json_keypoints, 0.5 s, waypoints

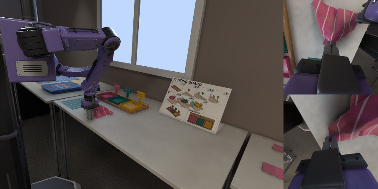R 311 -13 13, 0 0 -100, 98 20 0, 8. L 368 113 71, 6 -19 -98, -96 -29 0, 7. Base. Camera 87 -959 473, 51 81 -29, 85 -51 8
{"right": {"points": [310.2, -13.0, 133.2, 296.9, -15.4, 13.1, 324.3, -9.9, 13.2]}, "left": {"points": [360.3, 135.8, 188.5, 354.6, 108.7, 71.0, 380.7, 116.6, 71.0]}, "base": [0.0, 0.0, 0.000]}

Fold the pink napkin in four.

{"right": {"points": [290.6, -4.3, 131.1, 277.1, -4.7, 11.0, 306.1, -3.5, 11.2]}, "left": {"points": [361.2, 133.9, 189.3, 355.4, 108.4, 71.4, 381.5, 116.4, 71.5]}, "base": [0.0, 0.0, 0.001]}
